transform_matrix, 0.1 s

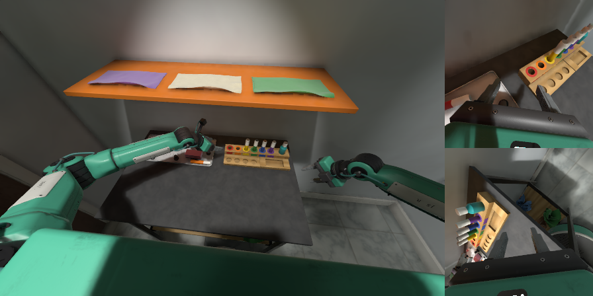R 513 -342 95, 35 35 -87, -62 -61 -50, 50. L 660 99 89, 51 -53 -68, -71 -70 2, 78. Base. Head 6 49. Camera 133 7 669, 65 7 -75, 10 -100 0
right matrix: 0.703 -0.619 0.350 0.513 -0.711 -0.609 0.351 -0.342 -0.004 -0.496 -0.868 0.095; gripper: 0.050
left matrix: 0.485 -0.711 0.509 0.660 -0.475 -0.703 -0.530 0.099 0.734 0.015 -0.679 0.089; gripper: 0.078
base: 0.000 0.000 0.000
head: 0.100 0.849

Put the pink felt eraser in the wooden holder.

left matrix: 0.589 -0.619 0.519 0.655 -0.448 -0.785 -0.427 0.121 0.672 0.019 -0.740 0.086; gripper: 0.083
